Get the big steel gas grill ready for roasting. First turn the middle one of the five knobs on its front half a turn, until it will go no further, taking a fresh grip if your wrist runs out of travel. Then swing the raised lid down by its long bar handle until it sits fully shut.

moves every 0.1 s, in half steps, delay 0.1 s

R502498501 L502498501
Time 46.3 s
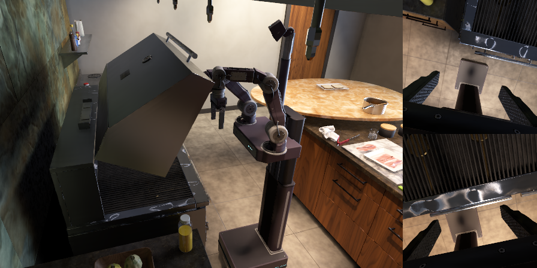C528 R475700650500600500471501596110e535617668 L523660588500600500472500596110e586604591

L504498499
R503500505498502499500 L507500498
R501502509498506499500 L511500493
R500504515496508499500 L514500488
R500506521495512496500 L520500483
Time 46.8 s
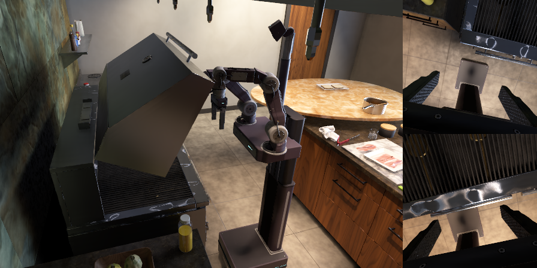C528 R475700652501600498474502597110e534617669 L524661586500600500471500596110e587603590

R500510527494516494497 L525500479
R498516533492518491500 L530500472
R499520537490522491495 L535500467
R500522542489526488500 L539500462
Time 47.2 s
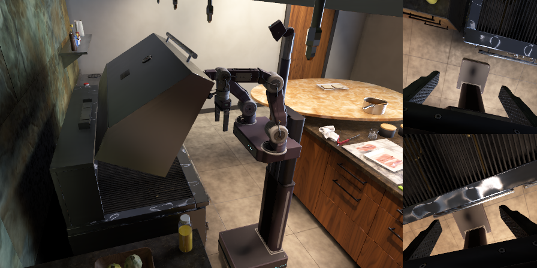C528 R474703658505600493485508599105e532619672 L529661582499600500472500596110e591602590

R500526546487528488500 L542502459
R500530548485530487500 L545502457
R500532548485530487496 L545502455
R500532548485530487500 L545502455
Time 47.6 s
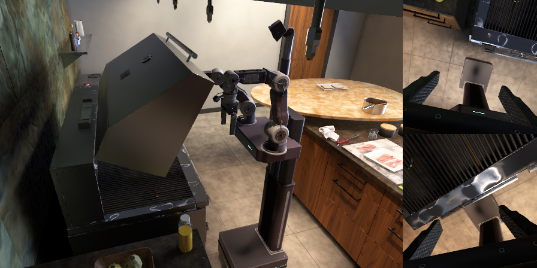C528 R473709667512597481507518598101e527623679 L537662573499600500472500596110e598601590

R500532546485530489500 L547502456
R503532545485532489500 L547500456
R505532544485532489496 L548500454
R505532544482530490500 L548502454
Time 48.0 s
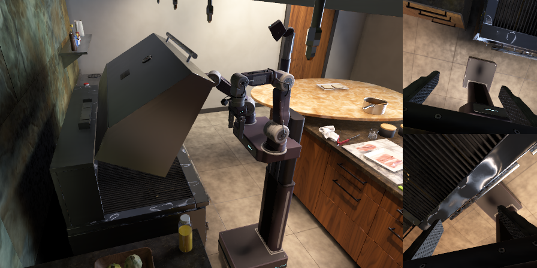C528 R473716677515593467531527591097e522628689 L546662564499600500472500596110e603601591

R505534544482530490500 L546502453
R506534542482530490500 L546502453
R505534539482530490496 L545502455
R505532537483530493500 L545502457
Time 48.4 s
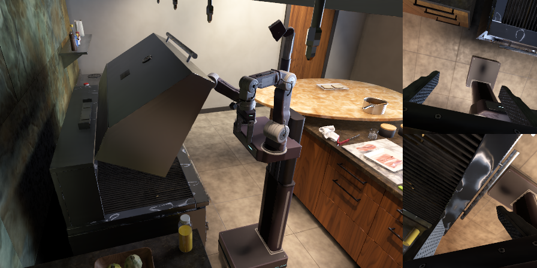C528 R474724686513586451552536578093e520635699 L555663555499600500472499596110e606601592

R505534537483530493500 L542502459
R508534536481530492500 L537502461
R508532536481530492496 L533502466
R506532535481530494500 L527500473
